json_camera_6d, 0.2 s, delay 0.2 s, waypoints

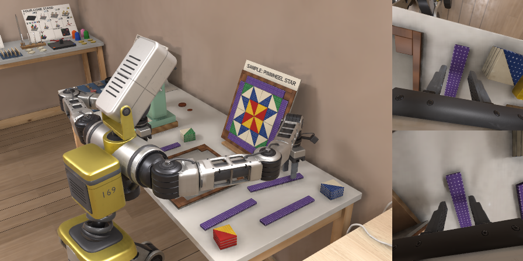R 353 156 1499, 4 89 46, 35 41 -84, 44. L -228 85 1692, 4 89 46, -53 -37 76, 44. Base. Camera 1658, -4 -89 -46
{"right": {"position": [0.353, 0.156, 1.499], "rotation": [0.936, -0.192, 0.294, 0.349, 0.414, -0.841], "gripper": 0.044}, "left": {"position": [-0.228, 0.085, 1.692], "rotation": [-0.844, 0.275, -0.460, -0.534, -0.368, 0.761], "gripper": 0.044}, "base": [0.000, 0.000, 0.000]}

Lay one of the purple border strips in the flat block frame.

{"right": {"position": [0.353, 0.156, 1.499], "rotation": [0.934, -0.202, 0.296, 0.355, 0.415, -0.838], "gripper": 0.044}, "left": {"position": [-0.226, 0.100, 1.699], "rotation": [-0.844, 0.276, -0.460, -0.535, -0.368, 0.760], "gripper": 0.044}, "base": [0.000, 0.000, 0.000]}
